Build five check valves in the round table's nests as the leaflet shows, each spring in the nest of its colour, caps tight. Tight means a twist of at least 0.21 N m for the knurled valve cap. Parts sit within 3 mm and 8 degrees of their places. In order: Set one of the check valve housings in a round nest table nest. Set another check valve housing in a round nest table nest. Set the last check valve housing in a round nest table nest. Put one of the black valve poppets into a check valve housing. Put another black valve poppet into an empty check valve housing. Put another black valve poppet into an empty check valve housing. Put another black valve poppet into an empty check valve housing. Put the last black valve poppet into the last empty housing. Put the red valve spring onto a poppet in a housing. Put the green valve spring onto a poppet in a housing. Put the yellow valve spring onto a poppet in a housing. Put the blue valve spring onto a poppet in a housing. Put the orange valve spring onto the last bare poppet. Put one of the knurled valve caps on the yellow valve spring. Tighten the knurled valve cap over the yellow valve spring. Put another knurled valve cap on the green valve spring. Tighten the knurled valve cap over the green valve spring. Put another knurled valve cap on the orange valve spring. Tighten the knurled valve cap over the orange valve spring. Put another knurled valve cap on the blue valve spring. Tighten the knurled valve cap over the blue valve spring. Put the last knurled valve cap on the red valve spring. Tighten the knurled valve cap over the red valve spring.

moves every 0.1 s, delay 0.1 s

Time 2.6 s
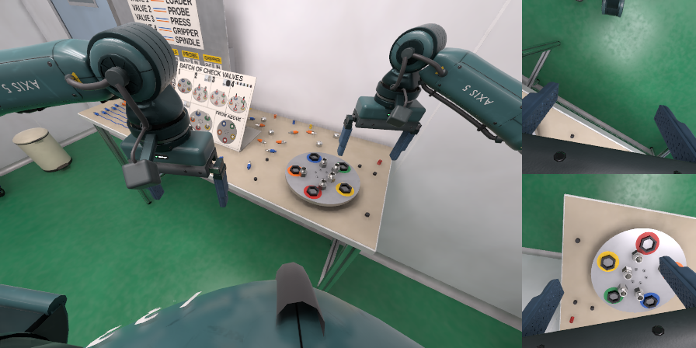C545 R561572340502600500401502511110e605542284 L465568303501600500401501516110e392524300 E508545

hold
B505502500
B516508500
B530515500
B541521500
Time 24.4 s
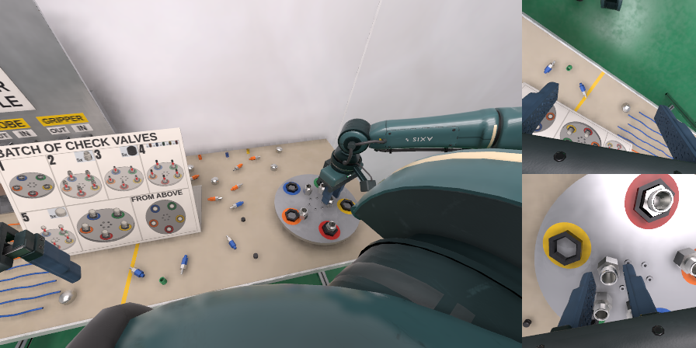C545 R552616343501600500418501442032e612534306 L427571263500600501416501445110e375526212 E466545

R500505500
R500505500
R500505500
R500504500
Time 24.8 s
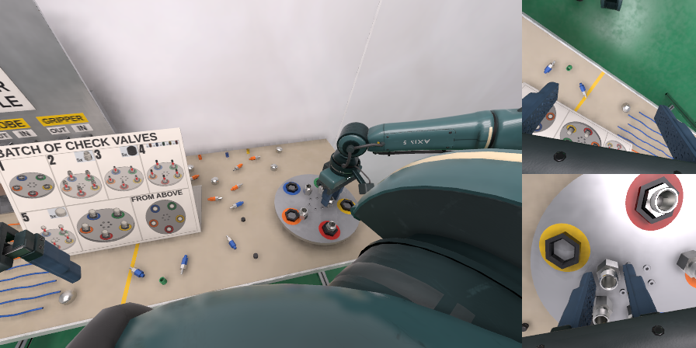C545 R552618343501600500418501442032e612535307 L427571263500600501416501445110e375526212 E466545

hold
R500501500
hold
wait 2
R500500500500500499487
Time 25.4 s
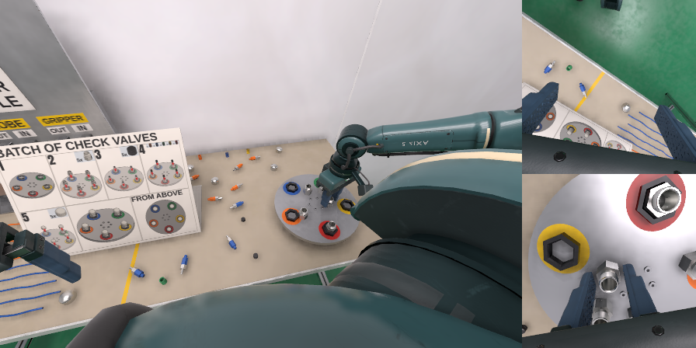C545 R552619343501600500418501442032e612535307 L427571263500600501416501445110e375526212 E466545

hold
hold
hold
hold
R500500500500500500493
R500500500500500500504
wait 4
R500497500
R500493500
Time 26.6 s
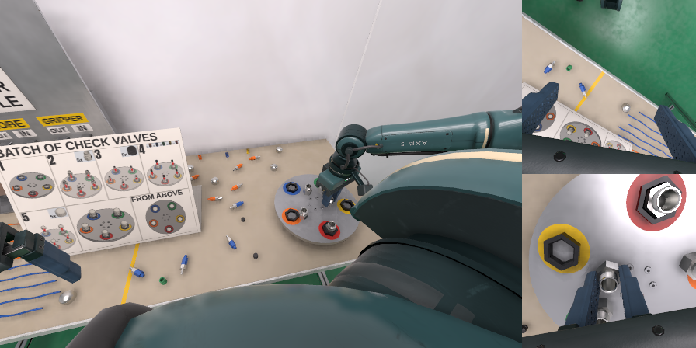C545 R552620343502600500418502442023e611536308 L427571263500600501416501445110e375526212 E466545

R500490500
R501488500500501500500
R505490499500504500500
R508493499500507500500
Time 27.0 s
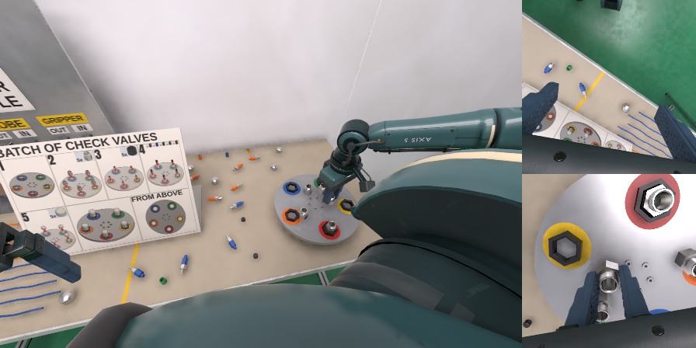C545 R552616343502600500418502442023e612534306 L427571263500600501416501445110e375526212 E466545

R511497499500509500500
R513499499500510500500
R514500499500510500500e506496488
R515500499500511500500
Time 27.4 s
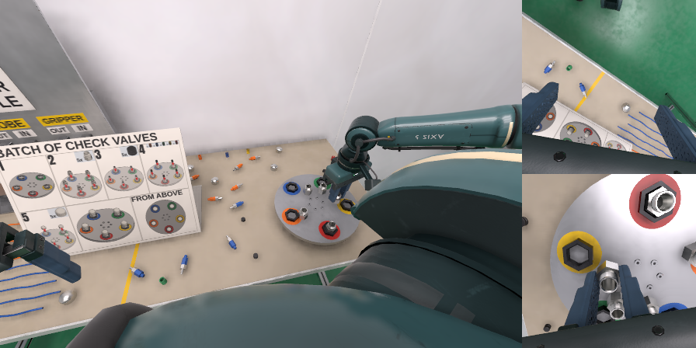C545 R557614342502600500412502453023e614532303 L427571263500600501416501445110e375526212 E466545

R514500499500511500500
R514500498500510500500
R513501498500510500500
R511502498500509500500
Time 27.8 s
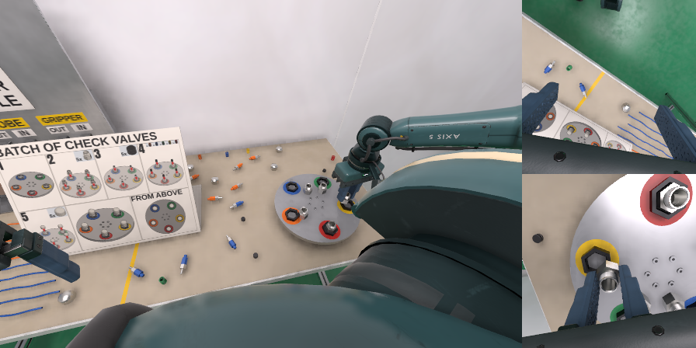C545 R562614341502600500405502468023e615529297 L426570262500600501416501445110e375526211 E466545

R507504499500505500500
R502505499
R500504500
hold
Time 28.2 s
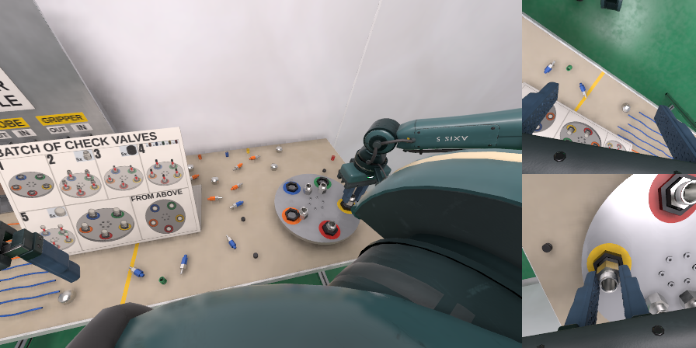C545 R566615340502600500403501476023e616528296 L426570262500600501416501445110e375526211 E466545

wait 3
R500500500
R500501500500501500500
R500502500
R500503500
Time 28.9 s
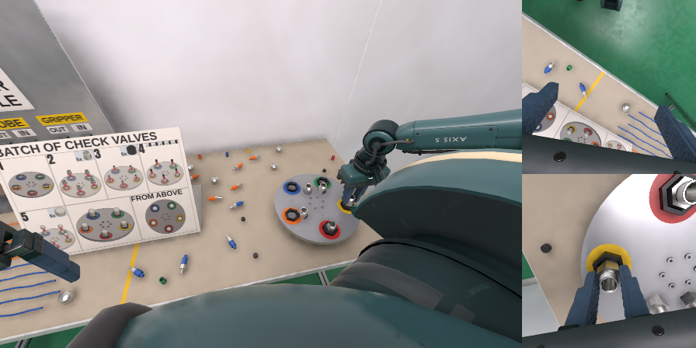C545 R566616340502600500403501476023e616528296 L426570262500600501416501445110e375526211 E466545

R500503500
R500503500
R500504500
R500504500
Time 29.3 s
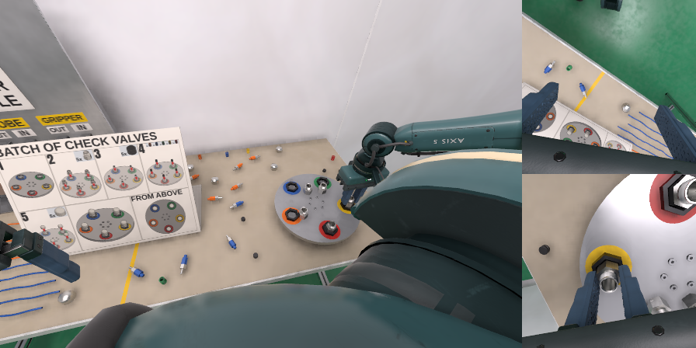C545 R565617340502600500403501477023e616528297 L426570262500600501416501445110e375526211 E466545

R500503500
R500502500
hold
R500501500
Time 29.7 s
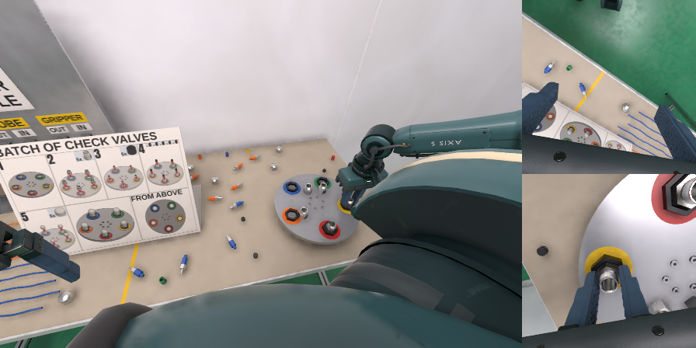C545 R565619340502600500403502477023e615529297 L426570262500600501416501445110e375526211 E466545

hold
R500501500
hold
hold
R500500500500500500514
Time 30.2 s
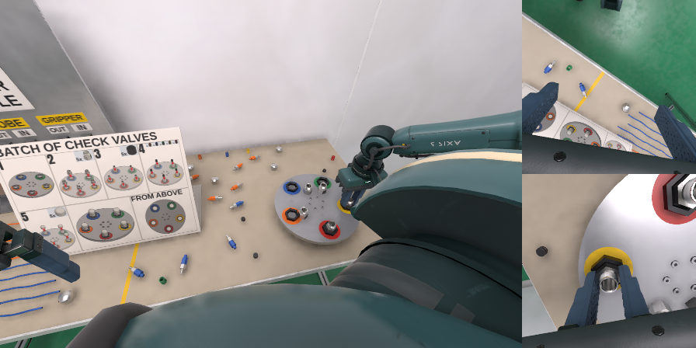C545 R566619340502600500403502477023e615529298 L426570262500600501416501445110e375526211 E466545

R500500500500500500510
hold
hold
hold
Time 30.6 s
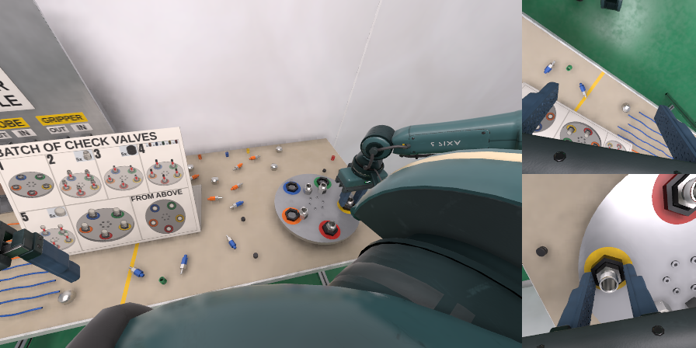C545 R565619340502600500403502477033e615529297 L426570262500600501416501445110e375526211 E466545

hold
R500495500
R500489499
R500483500
R499479501
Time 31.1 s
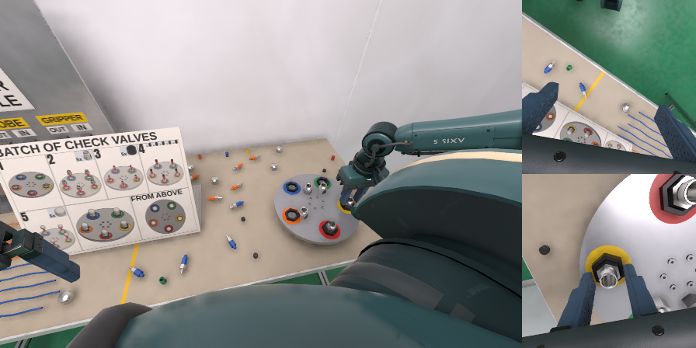C545 R566616340502600500403502477033e616528296 L426570262500600501416501445110e375526211 E466545

R494483505500503500500
R489490511500507500500
R484497515500510500500
R482500516500511500500
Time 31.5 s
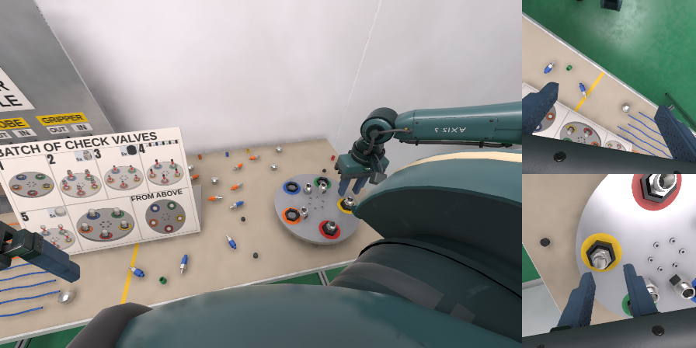C545 R563610343502600500402502482033e616528297 L426570262500600501416501445110e375526212 E466545

R482500516500512500500
R481500516500512501500
R481500516501512500500
R482500515501511500500
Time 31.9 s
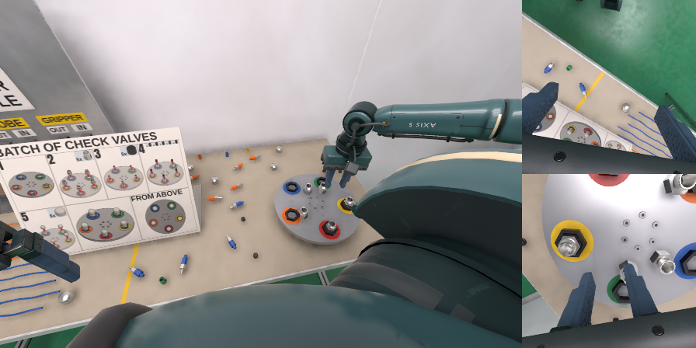C545 R554610350501600499400501501033e612534305 L426570262500600501416501445110e375526211 E466545

R487502511500508500500
R494505506500504500500
R498504503
hold
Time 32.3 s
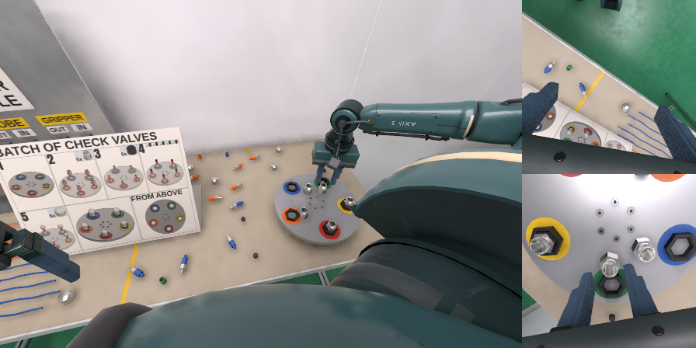C545 R550611354501600500401501511033e608538311 L426570262500600501416501445110e375526211 E466545

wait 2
R500501500
R500503500
R500504500
R500505500
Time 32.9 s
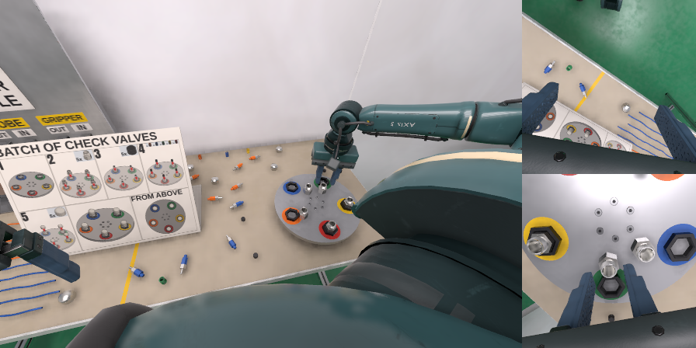C545 R549612355501600500401501511033e608538311 L426570262500600501416501445110e375526211 E466545

R500505500
R500505500500499500500
R500505500
R500505500
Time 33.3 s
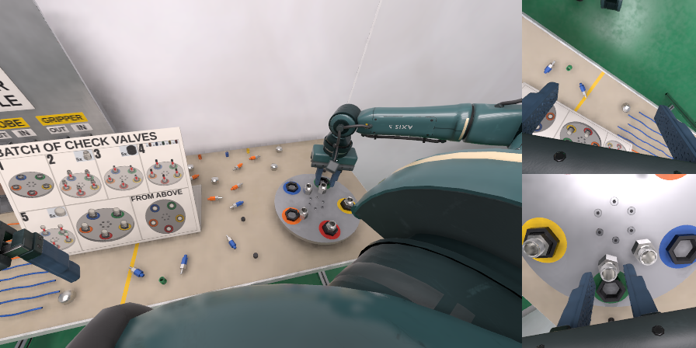C545 R549614355501600500401501511033e608539312 L426570262500600501416501445110e375526211 E466545

R500505500
R500505500
R499505500
R499505500
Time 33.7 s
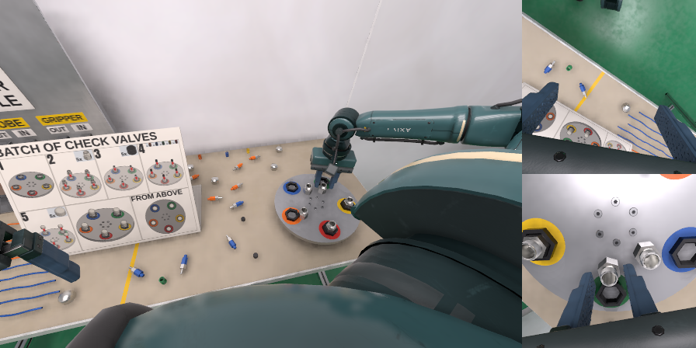C545 R549616355501600500401501510033e608539312 L426570262500600501416501445110e375526211 E466545

R500506500
R500505500
R500504500
R500503500
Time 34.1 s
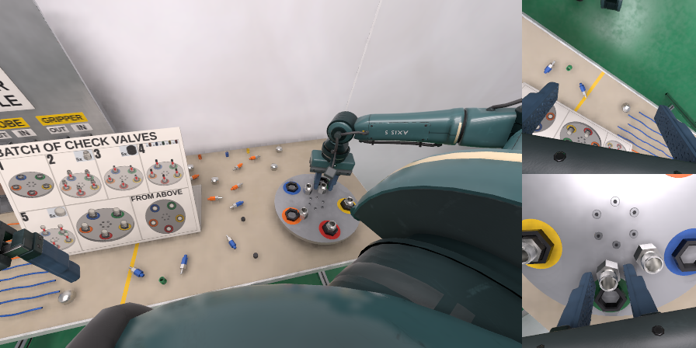C545 R549618355501600500401501510033e607540313 L426570262500600501416501445110e375526211 E466545

hold
hold
hold
R500500500500500500485
hold
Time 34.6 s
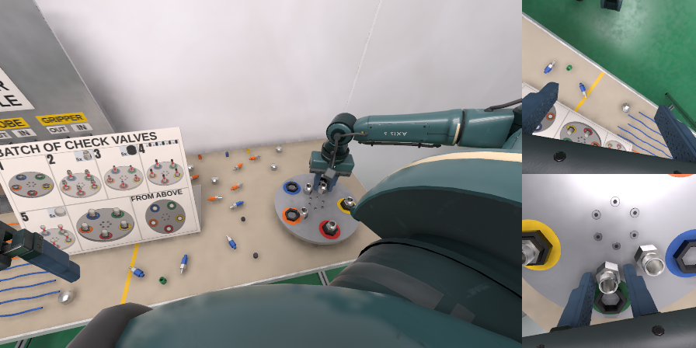C545 R549619355501600500401501510033e607540313 L426570262500600501416501445110e375526211 E466545

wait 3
R500500500500500500494
hold
hold
R500497500
R500494500
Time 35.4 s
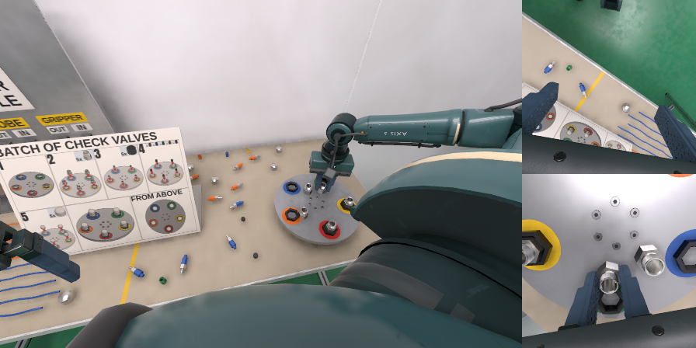C545 R549619355501600500401501510023e607540313 L426570262500600501416501445110e375526211 E466545

R500490500
R500488501
R501490504500496500500
R502493506500493500500
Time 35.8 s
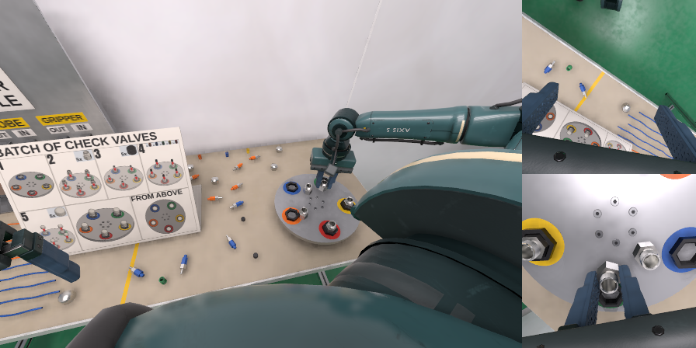C545 R549615355501600500401501510023e608539312 L426570262500600501416501445110e375526211 E466545

R503497509500490500500
R503499512500488500500
R503500513500487500500
R504500512500487500500
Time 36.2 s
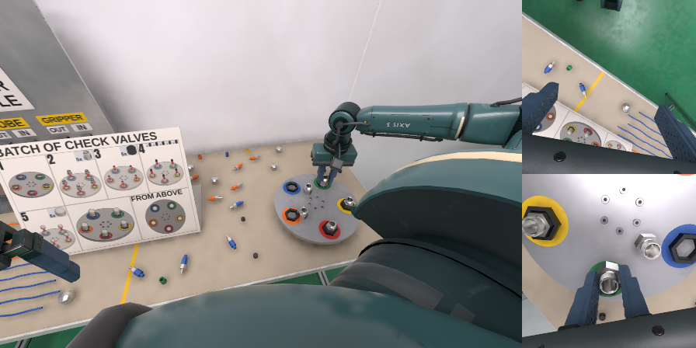C545 R550614359501600500400501496023e607540313 L426570262500600501416501445110e375526211 E466545

R504501511500487500500
R503502509500489500500
R502504505500494500500
R501505502
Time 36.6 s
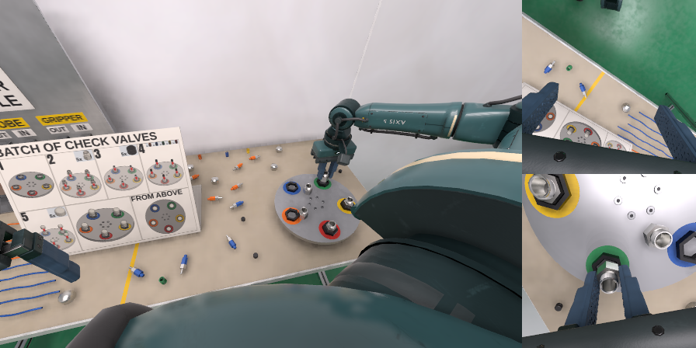C545 R552614363501600500402501479023e606541314 L426570262500600501416501445110e375526211 E466545

hold
R500501500
hold
hold
hold
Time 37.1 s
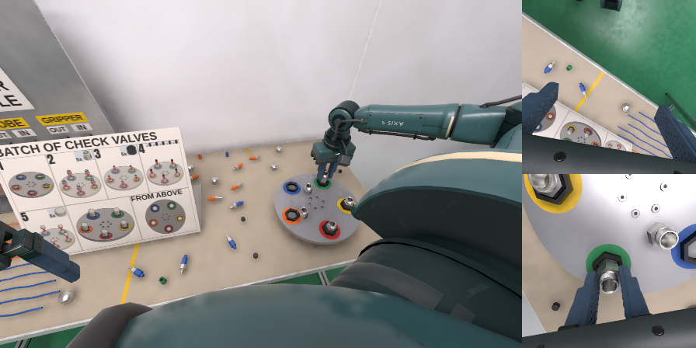C545 R552616364501600500403501476023e606541315 L426570262500600501416501445110e375526211 E466545

R500500500
R500501500
R501502499500500499500
R501503499
R500503500
R500504500
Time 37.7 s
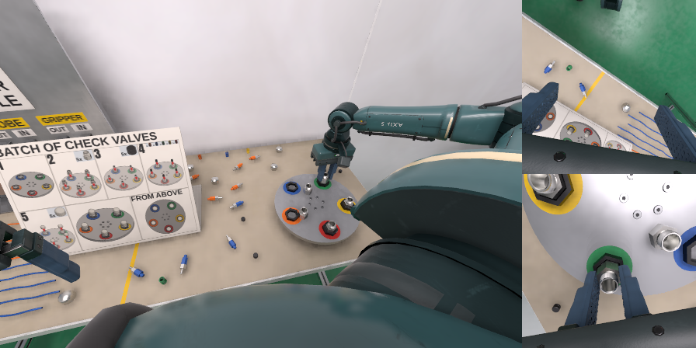C545 R552617364502600500403502476023e605542315 L426570262500600501416501445110e375526211 E466545

R500504500
R500504500
R500503500
R500502500
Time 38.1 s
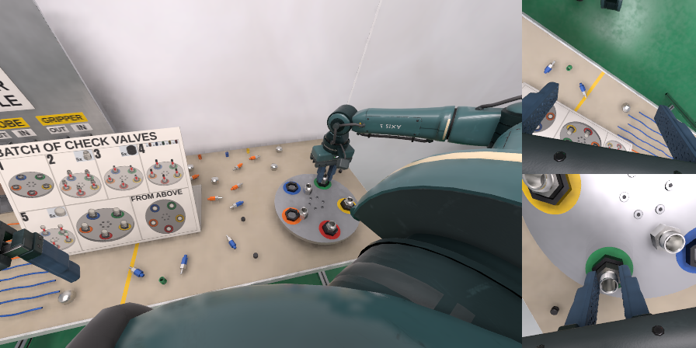C545 R552618364502600500403502476023e605542315 L426570262500600501416501445110e375526211 E466545

R500502500
hold
hold
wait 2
R500501500500500500514
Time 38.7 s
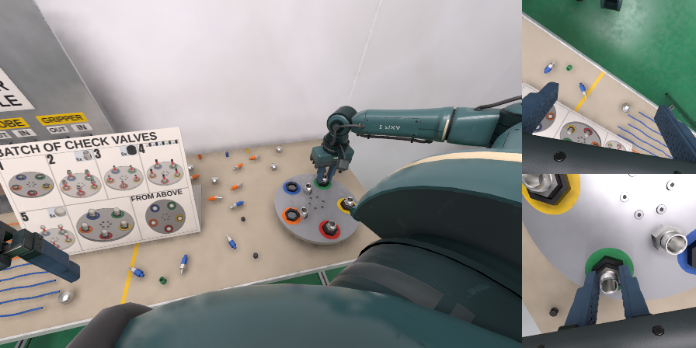C545 R552619364502600500403502476023e605542315 L426570262500600501416501445110e375526211 E466545

R500501500500500500510
hold
hold
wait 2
R499495499
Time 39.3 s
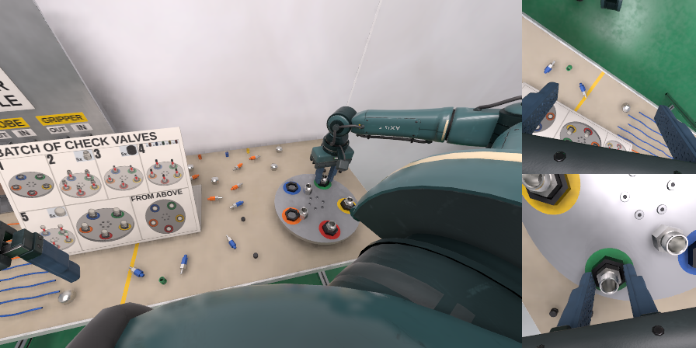C545 R552619364502600500403502476033e605542315 L426570262500600501416501445110e375526211 E466545

R499490499
R500484500
R500481500
R497483497500499500500
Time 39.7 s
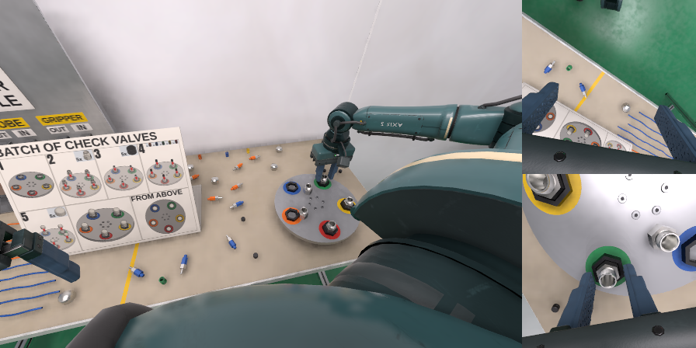C545 R552615363502600500403502476033e606541315 L426570262500600501416501445110e375526211 E466545

R492488494
R487494491500498500500
R484499489500497500500
R482500488500497500500
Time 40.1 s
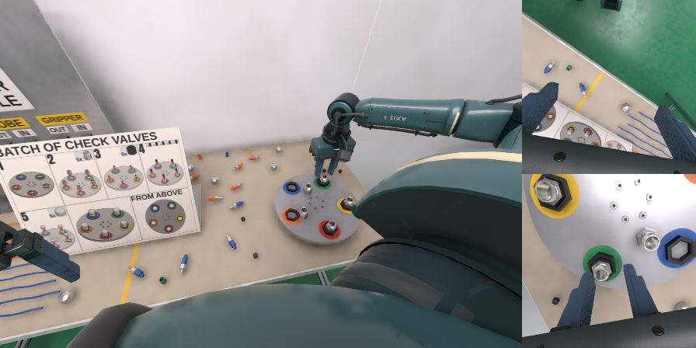C545 R549610361502600500403502474033e606541314 L426570262500600501416501445110e375526211 E466545

R482500487500497500500
R482500487500497500500e495501506
R483501489500498501500e495500506
R488503492500499501500
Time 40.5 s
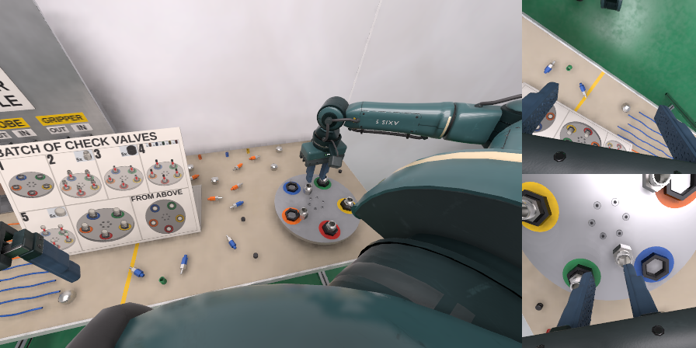C545 R541610356502600501405502470033e604542317 L426570262500600501416501445110e375526211 E466545

R494506496500499500500
R498504499
hold
hold
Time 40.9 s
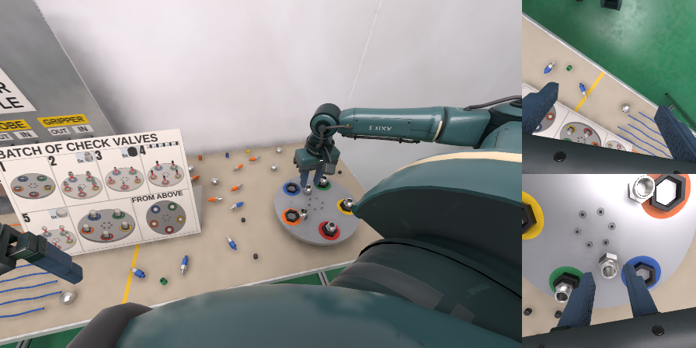C545 R538613354501600501405502469033e603544319 L427572263500600500416501445110e375527212 E466545

R500500500
R500501500
R500502500
R500504500
R500505500499500500500
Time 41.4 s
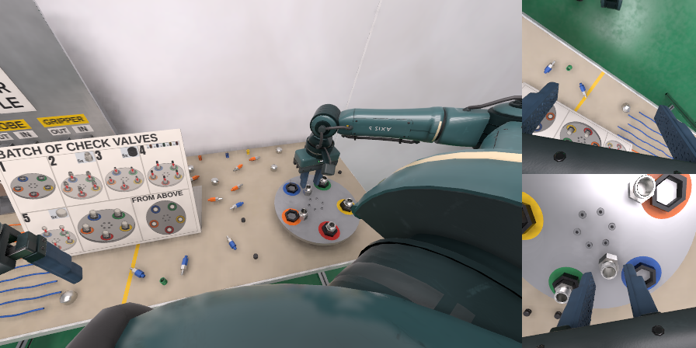C545 R538613354501600501405502469033e603544319 L427571263500600501416501445110e375527212 E466545

R500505500
R499505500
R499505500
R500505501
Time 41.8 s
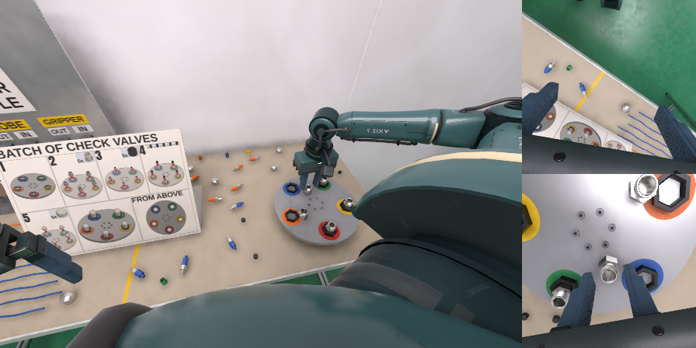C545 R538615354501600500405501469033e603545319 L427571263500600501416501445110e375527212 E466545

R500505501
R500505500
R501505500
R501505500
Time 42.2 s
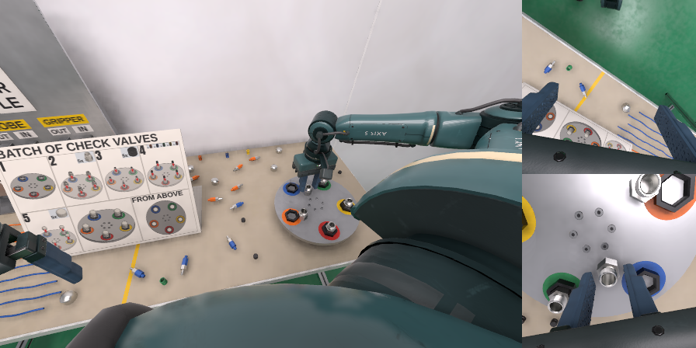C545 R538618354501600500405501469033e602545320 L427571263500600501416501445110e375527212 E466545

R500505500
R499505500
R500504500
R500503500
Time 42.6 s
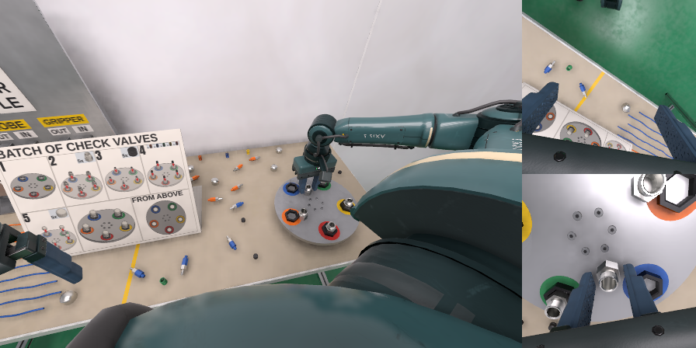C545 R538620354501600500405501469033e602546320 L427571263500600501416501445110e375527212 E466545

hold
hold
hold
R500500500500499500486
hold
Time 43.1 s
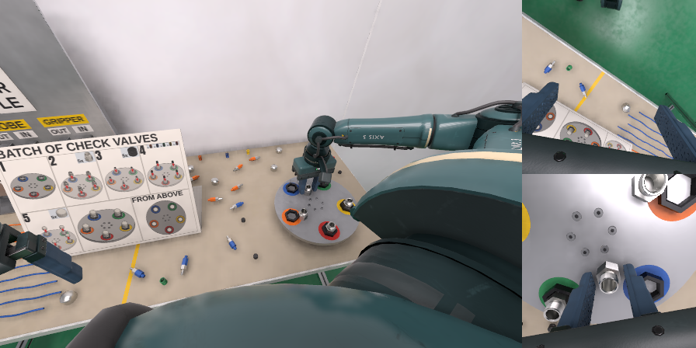C545 R538620354501600500405501469033e602546320 L427571263500600501416501445110e375527212 E466545

R500500500500500500500
hold
hold
R500500500500500500493
R500500500500500500504
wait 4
R500496500
R500492500
